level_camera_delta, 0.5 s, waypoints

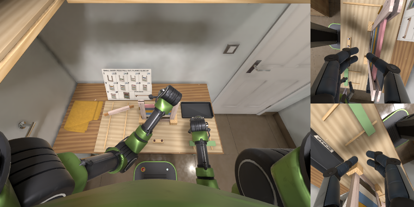R 260 855 282, 0 100 0, -51 0 -86, 20, tips 0 -19 145, 12 18 147, -12 18 146. L 22 695 362, -21 97 -7, -1 7 100, 18, tips 0 18 146, 12 -17 147, -12 -17 147. Base. Head 0 60. Camera 1042, 0 87 49, 100 0 0

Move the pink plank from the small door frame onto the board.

R500500500500500500501t500500500i500500500m500500501 L502520553500501499500i500500500m500500500 B500500500 E500500
